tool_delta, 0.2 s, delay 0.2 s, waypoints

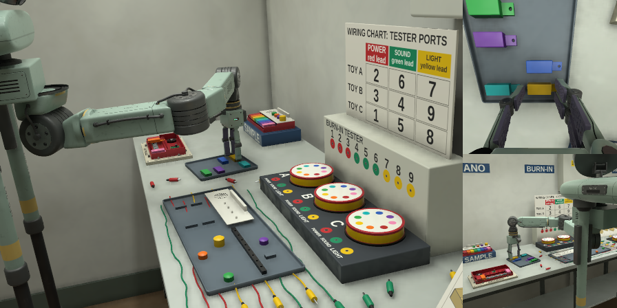R -33 491 1508, 0 100 0, -37 0 93, 54. Base. Camera 522, -3 31 95, 100 9 0

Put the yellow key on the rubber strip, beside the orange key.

R500500501500499500485 B501500500
